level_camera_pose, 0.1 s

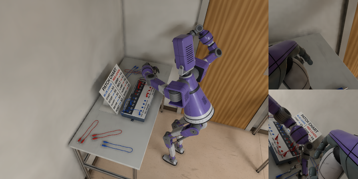R 459 1047 1654, -25 96 -8, -92 -27 -28, 10, tips 17 29 106, 18 65 108, 6 43 74, -10 40 66. L 251 1404 1655, 45 88 -16, -35 0 -94, 48, tips 16 -4 124, 15 -89 124, 7 -44 74, -10 -40 66. Base. Camera 1466, 0 70 71, 100 1 0
R615762664475596492408473472010t500500500i500500500m500500500r500500500 L563851664545588484465500406048t500500500i500500500m500500500r500500500 B500500500

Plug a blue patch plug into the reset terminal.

R615762664474596492408473472011i500501500r500500499 L563853664544588484466500406047t500500499r500499500
